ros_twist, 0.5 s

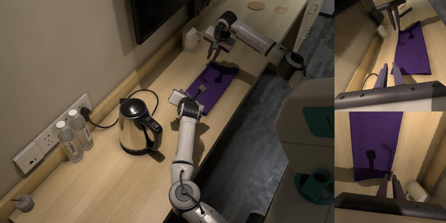R 632 -562 819, 30 -18 -94, 95 2 30, 16. L 621 -286 828, 50 -70 -51, -85 -27 -46, 18. Camera 151 481 1739, 39 -53 -75, -84 -54 -5

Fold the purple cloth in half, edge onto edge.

right_twist: {linear: {x: -0.042, y: 0.126, z: -0.056}, angular: {x: 0.06, y: 0.37, z: -0.05}}
right_gripper: {position: 0.015}
left_twist: {linear: {x: -0.151, y: 0.135, z: 0.071}, angular: {x: 0.33, y: 0.20, z: -0.01}}
left_gripper: {position: 0.033}
